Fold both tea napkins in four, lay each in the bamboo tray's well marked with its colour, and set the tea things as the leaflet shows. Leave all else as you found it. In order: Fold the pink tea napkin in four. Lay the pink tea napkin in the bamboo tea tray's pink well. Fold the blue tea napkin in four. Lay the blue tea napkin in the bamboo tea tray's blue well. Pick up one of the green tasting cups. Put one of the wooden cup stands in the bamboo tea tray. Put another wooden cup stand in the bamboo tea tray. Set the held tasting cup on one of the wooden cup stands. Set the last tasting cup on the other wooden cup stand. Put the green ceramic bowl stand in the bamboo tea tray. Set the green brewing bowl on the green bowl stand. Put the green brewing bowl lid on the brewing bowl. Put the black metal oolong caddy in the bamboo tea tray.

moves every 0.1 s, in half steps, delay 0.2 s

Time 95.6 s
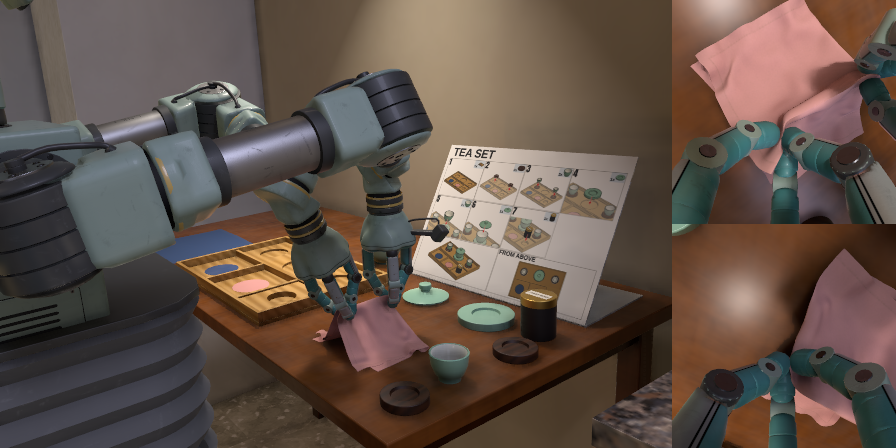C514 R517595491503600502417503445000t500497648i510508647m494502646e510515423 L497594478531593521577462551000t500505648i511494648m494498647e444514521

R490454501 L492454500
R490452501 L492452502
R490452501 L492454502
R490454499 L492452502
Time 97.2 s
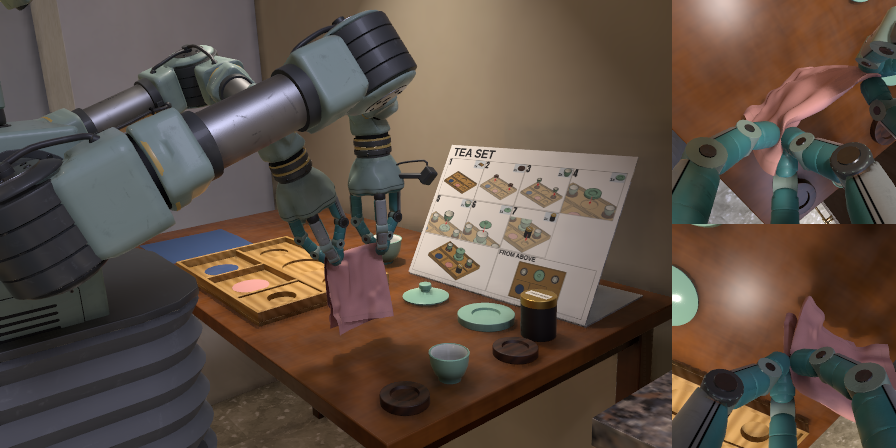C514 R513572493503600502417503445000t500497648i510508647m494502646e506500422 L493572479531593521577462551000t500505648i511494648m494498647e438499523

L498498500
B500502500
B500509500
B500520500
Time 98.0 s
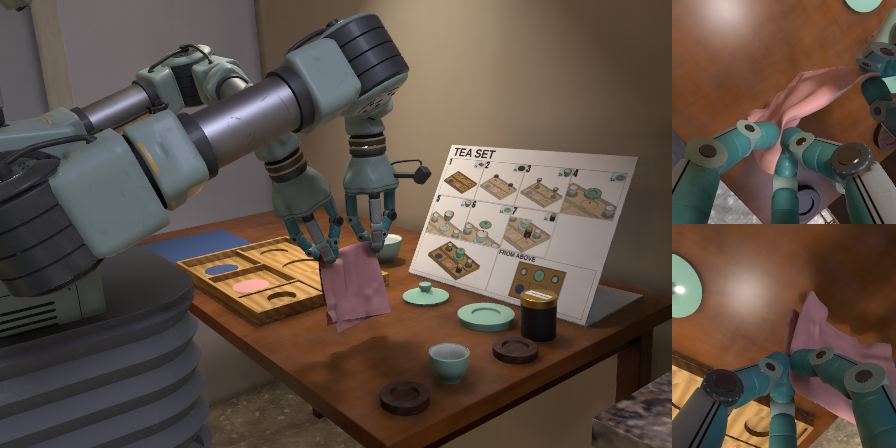C514 R510572497502600503417503445000t500497648i510508647m494502646e502500428 L490572484531593522577462551000t500505648i511494648m494498647e433499529

B500566499
B500568500
R498496496 B500567500
B501565500
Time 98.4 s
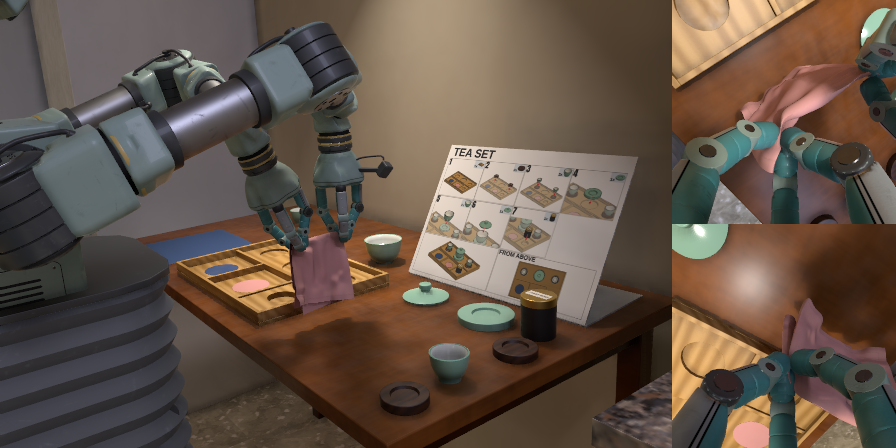C514 R496572518503600502417503445000t500497648i510508647m494502646e489500448 L477572505531593521577462551000t500505648i511494648m494498647e421499549

B501561500
B501554500
B500545500
B500535500
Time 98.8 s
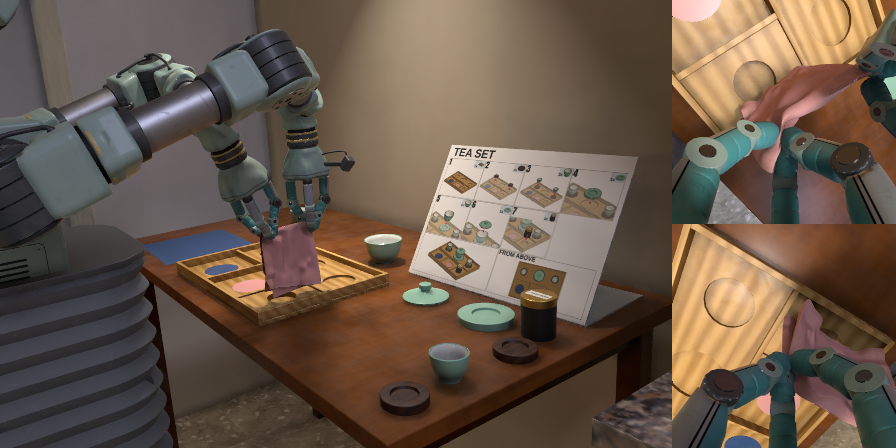C514 R482572541503600502417503445000t500497648i510508647m494502646e474500470 L462572527531593521577462551000t500505648i511494648m494498647e406499571

B500523500
B500511499
hold
hold
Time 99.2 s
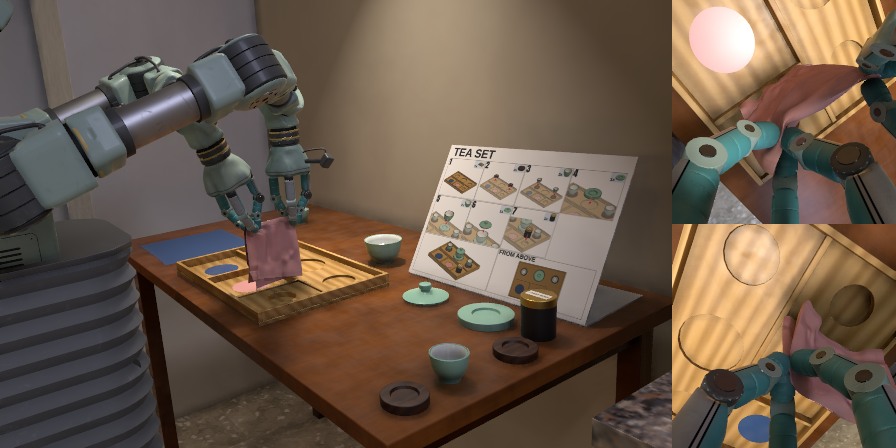C514 R473572554503600502417503445000t500497648i510508647m494502646e466500482 L453572540531593521577462551000t500505648i511494648m494498647e398499584

hold
hold
hold
hold
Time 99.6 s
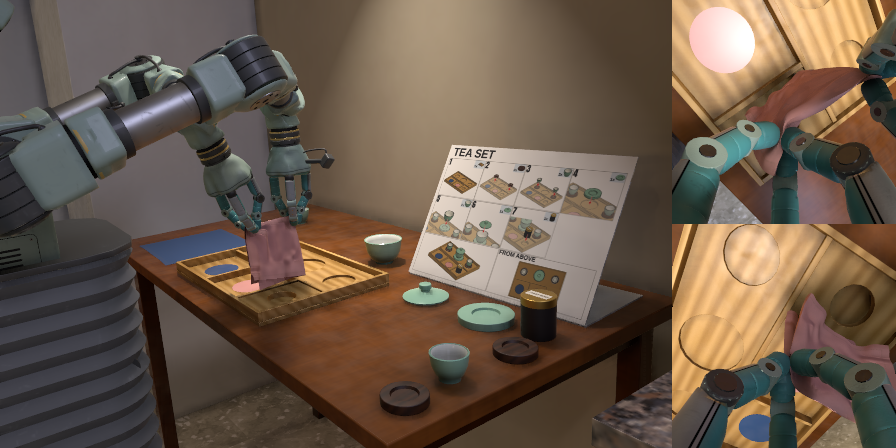C514 R474572553502600502416503445000t500497648i510508647m494502646e466500483 L454572540531593521577462551000t500505648i511494648m494498647e398499584

hold
hold
hold
hold
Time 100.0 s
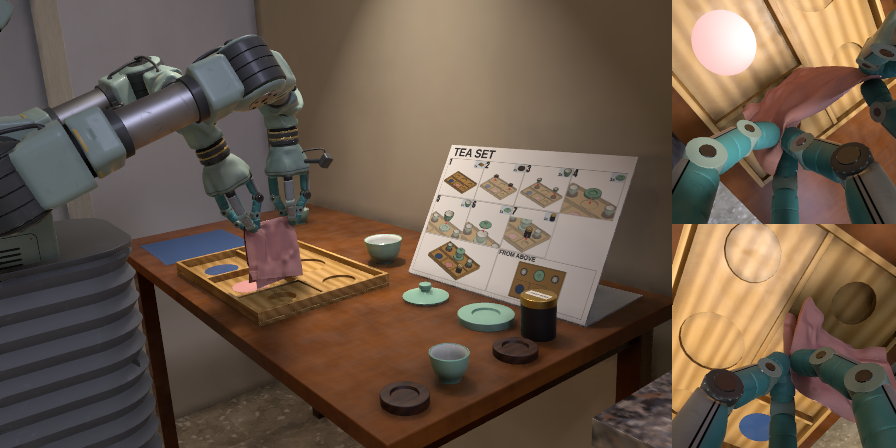C514 R473572554503600502416503445000t500497648i510508647m494502646e466500483 L453572540531593521577462551000t500505648i511494648m494498647e398499584

hold
hold
hold
hold
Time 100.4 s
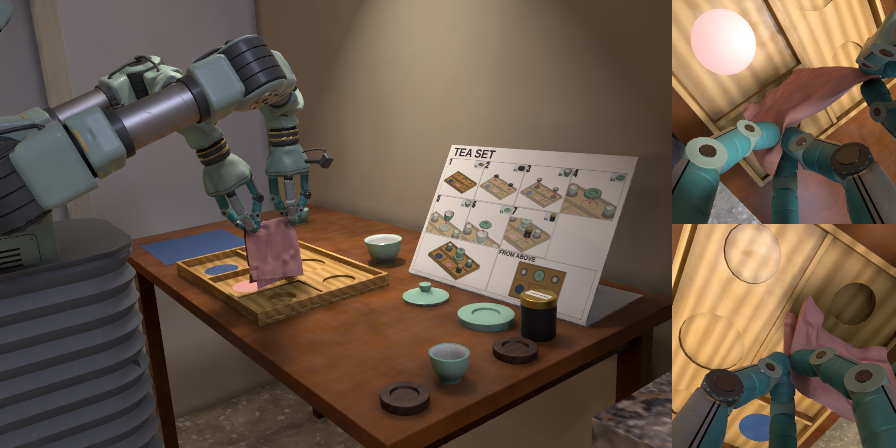C514 R473572554503600502416503445000t500497648i510508647m494502646e466500483 L453572540531593521577462551000t500505648i511494648m494498647e398499584

hold
R499500490 L499500490
R497504480 L499504480
R498512468 L500512468
R498518462 L500516462
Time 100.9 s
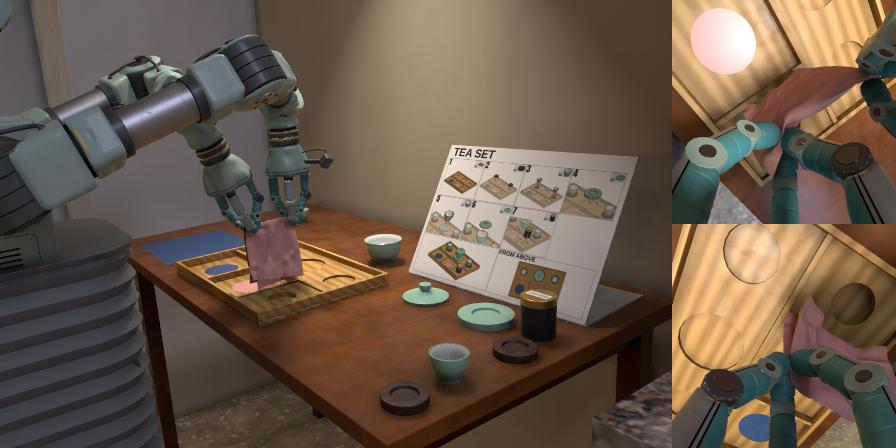C514 R473573553503600502416503445000t500497648i510508647m494502646e466500483 L453572540531593521577462551000t500505648i511494648m494498647e398499584

R498522464 L498522462
R498526472 L498524470
R497530484 L497528480
R496532492 L497530490
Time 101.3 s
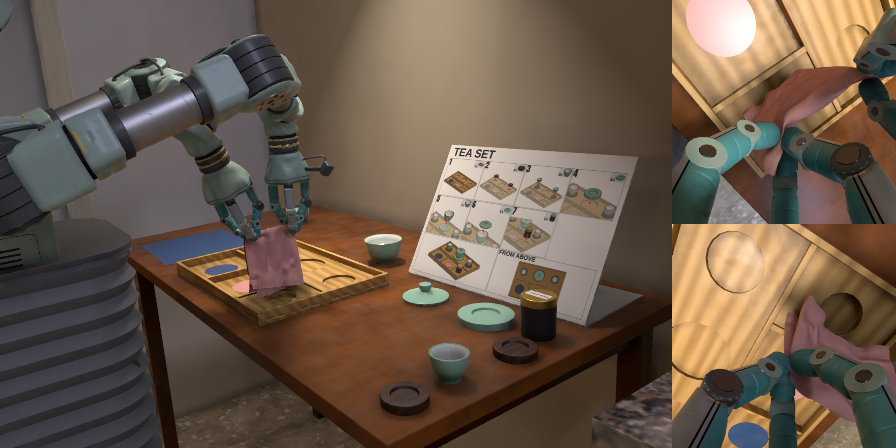C514 R473576547503600502416503445000t500497648i510508647m494502646e469500478 L454575534531593521577462551000t500505648i511494648m494498647e402501580

R494532500 L496532498
R492528506 L494532504
R487520513 L489524511
R483512521 L485516519
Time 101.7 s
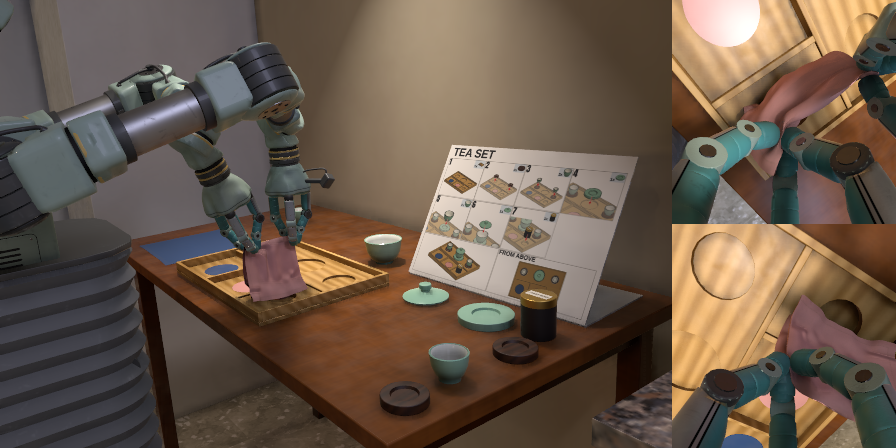C514 R473582546503600502416503445000t500497648i510508647m494502646e470503477 L454581532531593521577462551000t500505648i511494648m494498647e404504579

R478508531 L478510529
R472506536 L474506534
R472506536 L474506538
R472506534 L474506536
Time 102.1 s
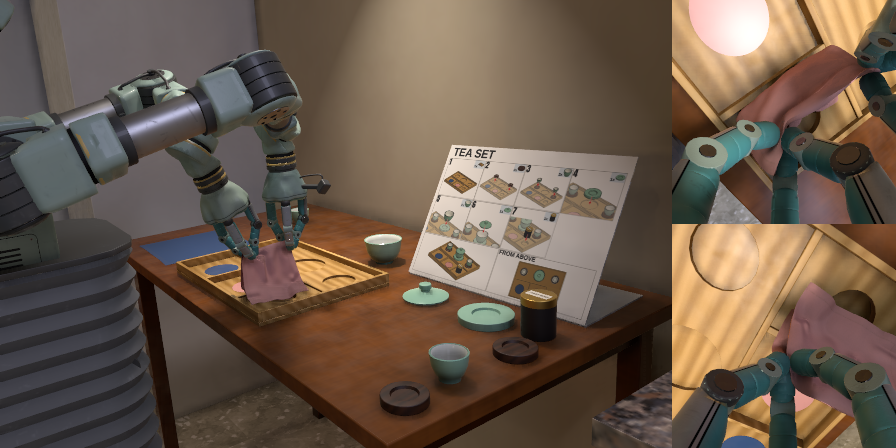C514 R471584550503600502416503445000t500497648i510508647m494502646e469505480 L451584535531593521577462551000t500505648i511494648m494498647e403506581

R476510531 L476510535
R478512529 L476512531
R478514527 L478514531
R478514529 L478514529
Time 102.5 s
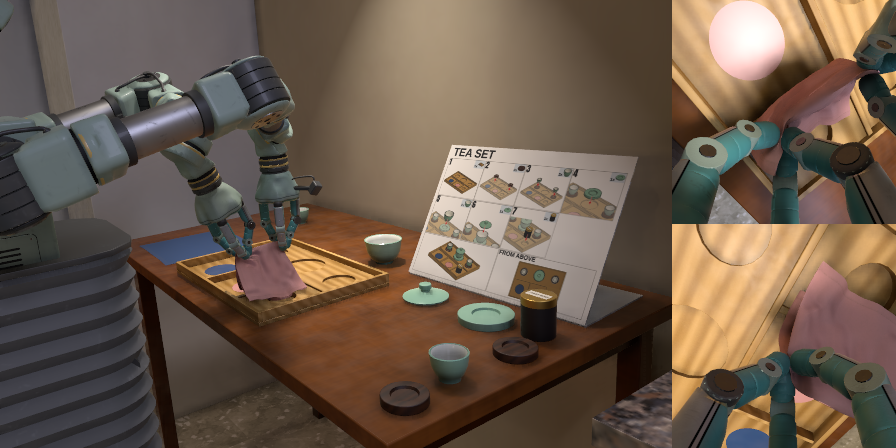C514 R466586556503600502416503445000t500497648i510508647m494502646e466507486 L447586542531593521577462551000t500505648i511494648m494498647e399507587

R478516527 L480516529
R478516527 L478516527
R480518527 L478518529
R480516527 L478518529
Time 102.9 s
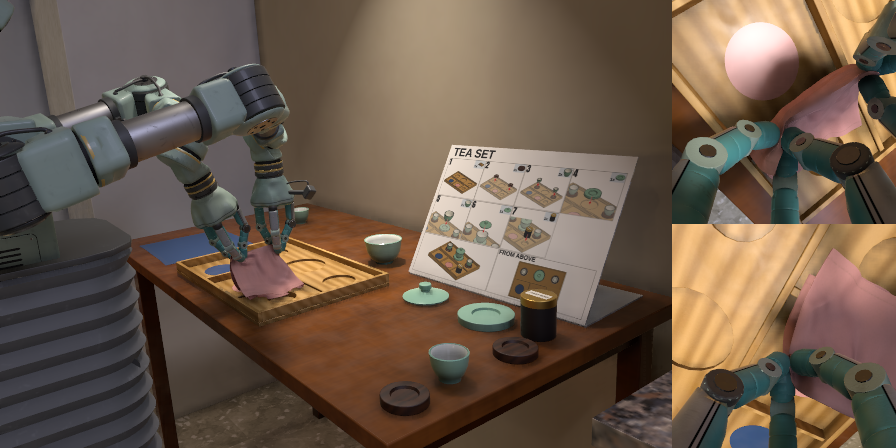C514 R463589561503600502416503445000t500497648i510508647m494502646e464510491 L444588547531593521577462551000t500505648i511494648m494498647e395509592

R480518527 L480518527
R478518527 L480518527
R480520525 L480518525
R480518525 L480520525
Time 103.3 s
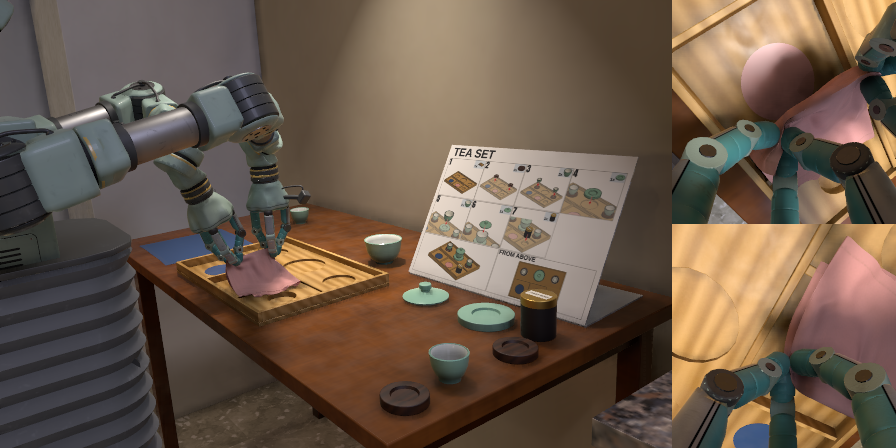C514 R460592566503600502416503445000t500497648i510508647m494502646e461513496 L441592552531593521577462551000t500505648i511494648m494498647e391511596

R482520525 L480520525
R480520525 L480522525
R481522523 L480522525
R483522523 L480524525e479514519
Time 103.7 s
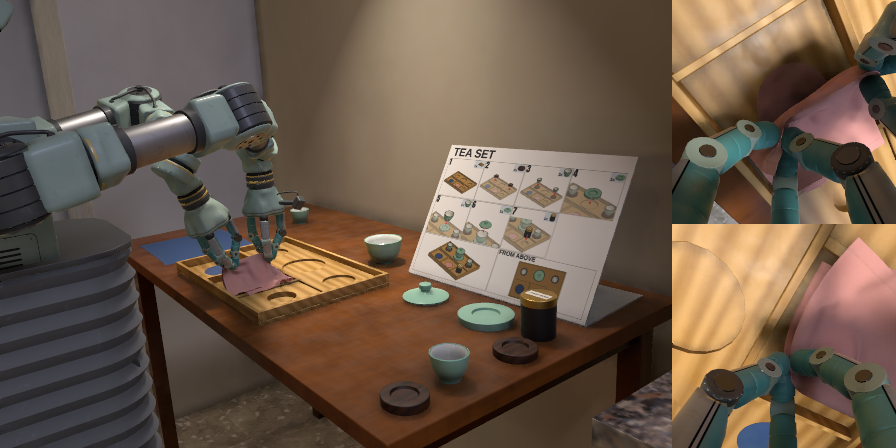C514 R457596571503600502416503445000t500497648i510508647m494502646e457516501 L437596557531593521577462551000t500505648i511494648m494498647e387514600

R483524521 L483524523
R483522521 L483524523
R483518521 L485520521
R485516519 L485516519
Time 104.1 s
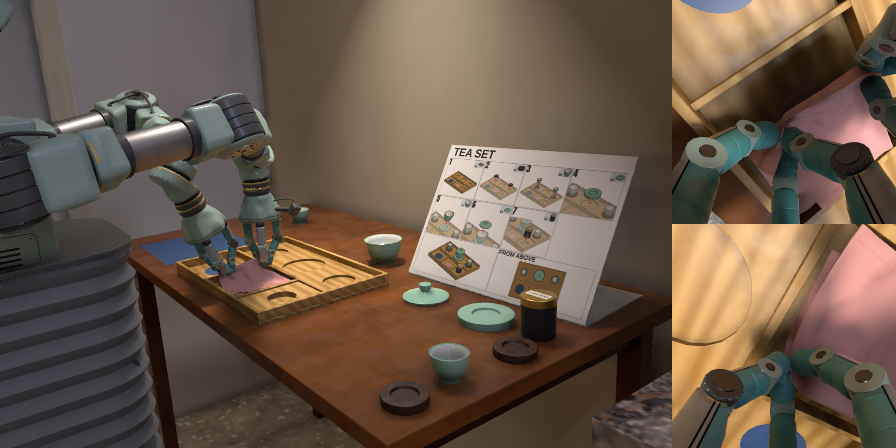C514 R454600575503600502416503445000t500497648i510508647m494502646e453520506 L434600561531593521577462551000t500505648i511494648m494498647e384516603

R487512513 L487510515
R491508510 L489506509
L494502504
hold
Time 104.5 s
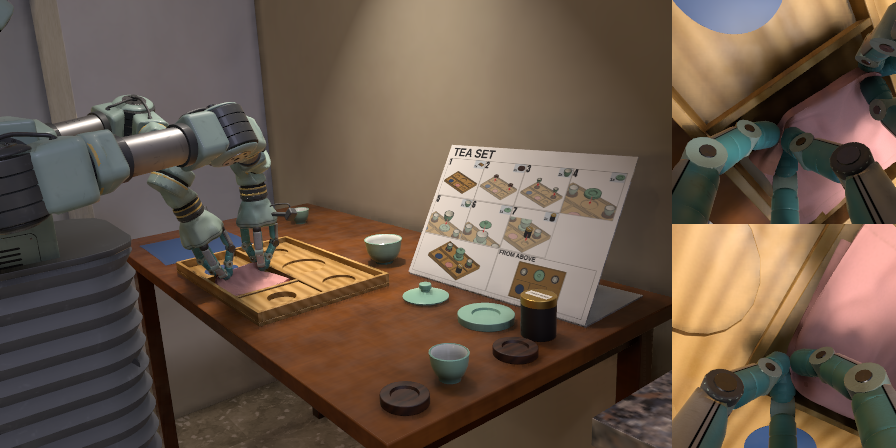C514 R451604579503600502416503445000t500497648i510508647m494502646e450524509 L432603565531593521577462551000t500505648i511494648m494498647e380519606

hold
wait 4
R498498494
hold
hold
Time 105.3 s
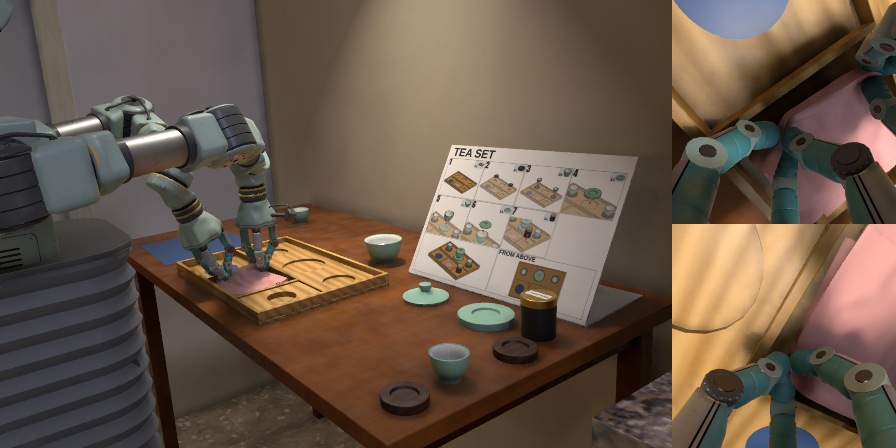C514 R451604579503600502416503445000t500497648i510508647m494502646e449525510 L432604565531593521577462551000t500505648i511494648m494498647e380519607

hold
R500496500t500511494 L500500502i486507492
R500496504t500505495i493494495m505498496 L502502506t500495496i490505494m507503495
R500496506t500493498i501498498m496503499 L500500508t500506498i499500497m497497498
R498494504t500484500i506501499m490507500 L500496506t500513499i504497499m490493500
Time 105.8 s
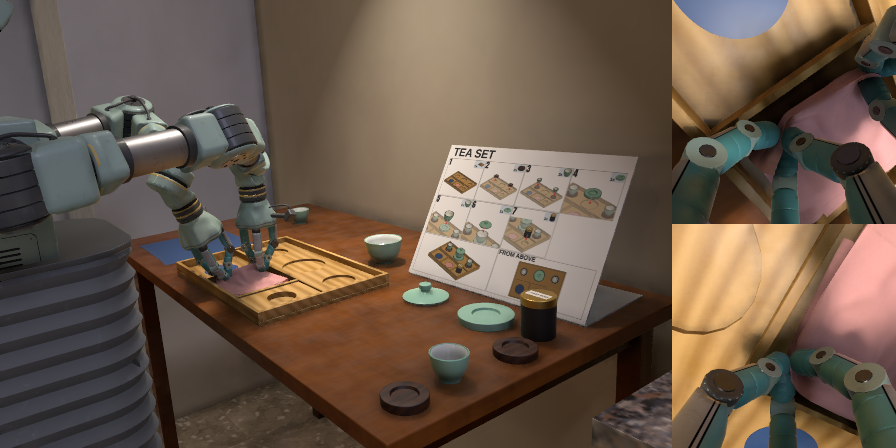C514 R451604579503600502416503445000t500497648i510508647m494502646e449525510 L432604565531593521577462551000t500505648i511494648m494498647e380519607

R496492504t500485499i507502500m489508501 L498492504t500514500i506496499m489493500
R496490502t500485500i506503501 L496490504m491494501
R498494502t500487501m496503501 Lt500504500i503498500
Rt500495501 Lm499499500
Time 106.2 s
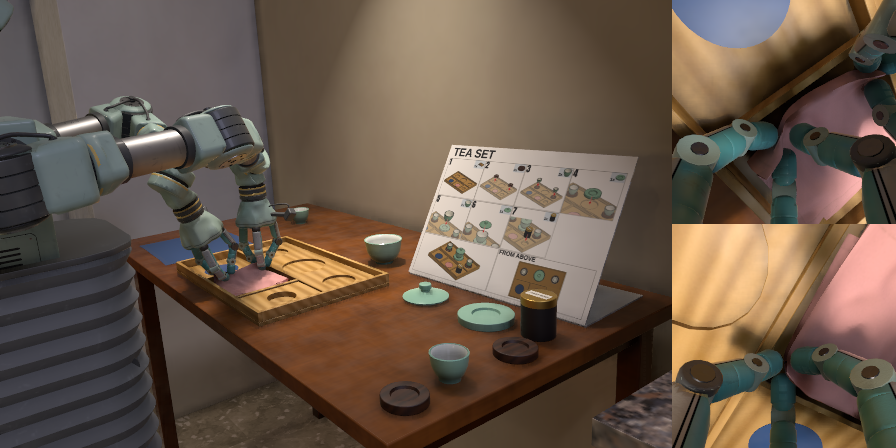C514 R451604580503600502416503445012t500488645i514508646m487507646e448525511 L432604567531593521577462551015t500516646i514492646m487493646e378519607

R498496498t500502501 Lt500499500
Li502499501
Rt500503500m499500501
hold
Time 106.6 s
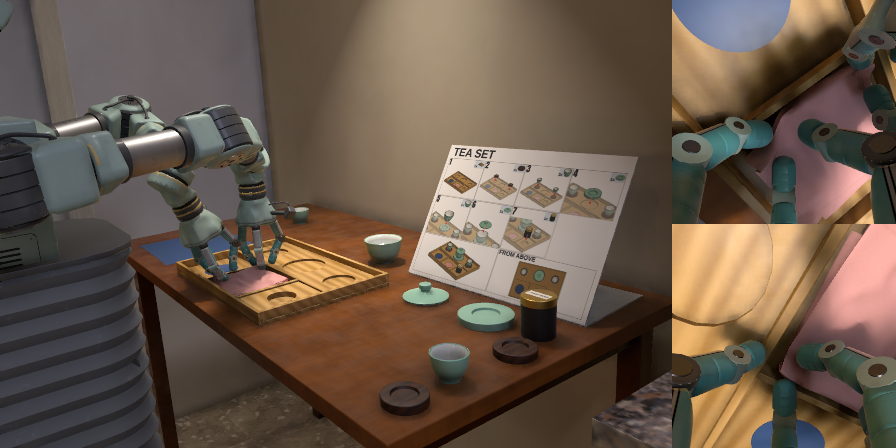C514 R451603581503600502416503445024t500478647i517509646m484510646e447525512 L431603567531593521577462551022t500520646i515491646m483490647e378519608

R498494498t500501500 L498492500
R494488502 L498486504
R492478508 L495476510i502499502
R489468513 L491466515i501500501
